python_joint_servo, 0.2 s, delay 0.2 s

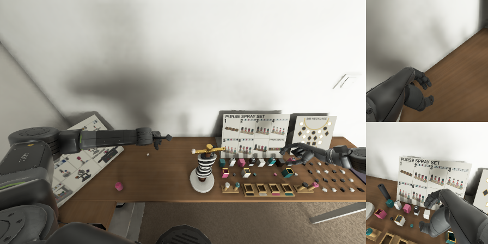R joints 69 62 -88 60 142 -50 -31, 530 -386 964, -14 56 -82, 97 24 0, 41, tips 14 19 124, 24 75 125, 6 74 125, -10 41 66, -22 40 59. L joints 66 60 -92 112 31 -65 84, 463 279 918, 0 0 -100, -97 -25 0, 23, tips 15 -28 124, 24 -66 126, 7 -66 126, -10 -40 66, -21 -39 60. Torso joints 396. Base. Head 15 41. Camera 73 21 1496, 72 20 -66, 26 -97 0
right.servo_j([1.201, 1.076, -1.530, 1.047, 2.470, -0.866, -0.542])
right.gripper.move(0.041)
right.move_thumb(0.014, 0.019, 0.124)
right.move_index(0.024, 0.075, 0.125)
right.move_middle(0.006, 0.074, 0.125)
right.move_ring(-0.010, 0.041, 0.066)
right.move_little(-0.022, 0.040, 0.059)
left.servo_j([1.156, 1.041, -1.605, 1.956, 0.546, -1.139, 1.464])
left.gripper.move(0.023)
left.move_thumb(0.015, -0.028, 0.124)
left.move_index(0.024, -0.066, 0.126)
left.move_middle(0.007, -0.066, 0.126)
left.move_ring(-0.010, -0.040, 0.066)
left.move_little(-0.021, -0.039, 0.060)
torso.move(0.396)
base.move(0.000, 0.000, 0.000)
head.move(0.264, 0.724)

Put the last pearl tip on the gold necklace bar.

right.servo_j([1.201, 1.074, -1.530, 1.046, 2.470, -0.866, -0.542])
right.move_middle(0.006, 0.075, 0.125)
right.move_ring(-0.010, 0.041, 0.065)
right.move_little(-0.021, 0.039, 0.059)
left.servo_j([1.014, 1.114, -1.616, 1.785, 0.441, -0.916, 1.502])
left.gripper.move(0.022)
left.move_middle(0.007, -0.065, 0.126)
left.move_ring(-0.010, -0.041, 0.065)
head.move(0.266, 0.724)
